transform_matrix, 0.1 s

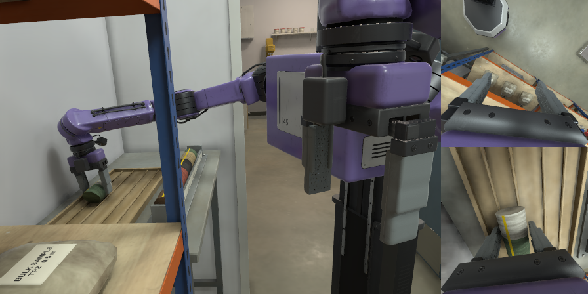R 606 -349 35, -14 6 -99, -90 40 15, 59. L 329 401 270, 0 0 -100, 0 100 0, 94. Base. Camera 527 618 403, -30 -91 -27, -94 33 -5
right matrix: -0.405 -0.903 -0.142 0.606 -0.914 0.401 0.060 -0.349 0.003 0.154 -0.988 0.035; gripper: 0.059
left matrix: -1.000 0.000 0.000 0.329 0.000 1.000 0.000 0.401 0.000 0.000 -1.000 0.270; gripper: 0.094
base: 0.000 0.000 0.000

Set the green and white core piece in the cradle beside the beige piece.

right matrix: -0.405 -0.903 -0.142 0.606 -0.914 0.401 0.060 -0.349 0.002 0.154 -0.988 0.035; gripper: 0.044
